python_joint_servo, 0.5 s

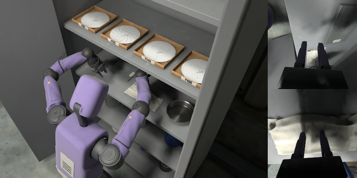R joints 119 -2 -109 45 -75 77 42, 540 7 26, 24 0 -97, 5 -100 1, 30. L joints 125 64 -94 92 101 -83 -64, 463 253 84, 31 -19 -93, 95 -2 32, 24. Torso joints 131. Camera -225 -531 1110, 51 42 -75, 63 -78 0
right.servo_j([2.080, -0.034, -1.911, 0.777, -1.316, 1.338, 0.728])
right.gripper.move(0.030)
left.servo_j([2.183, 1.114, -1.638, 1.599, 1.756, -1.445, -1.124])
left.gripper.move(0.024)
torso.move(0.131)

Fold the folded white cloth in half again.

right.servo_j([2.051, -0.036, -1.919, 0.775, -1.327, 1.312, 0.733])
left.servo_j([2.181, 1.111, -1.638, 1.593, 1.757, -1.444, -1.127])
